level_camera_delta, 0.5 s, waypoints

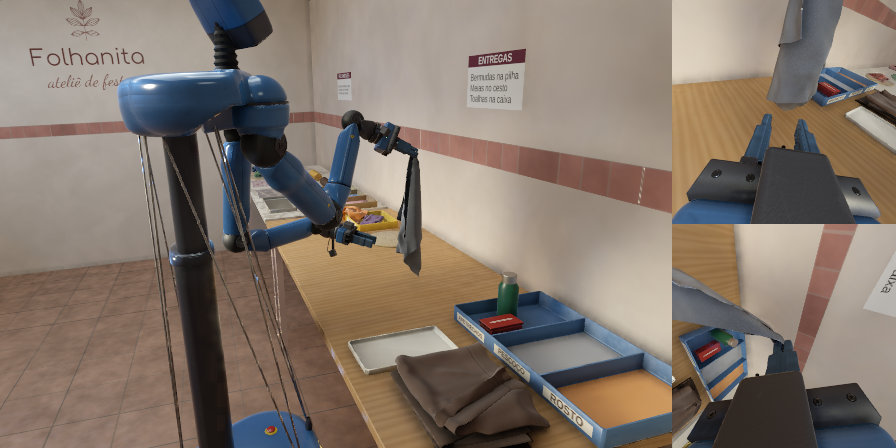R 247 215 1583, 88 47 8, 39 -81 43, 2. L 110 551 1665, 91 23 -35, -36 0 -93, 35. Base. Camera 720, -1 28 96, 100 4 0

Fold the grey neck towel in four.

R505503500520517508498 L500500500 B500500500
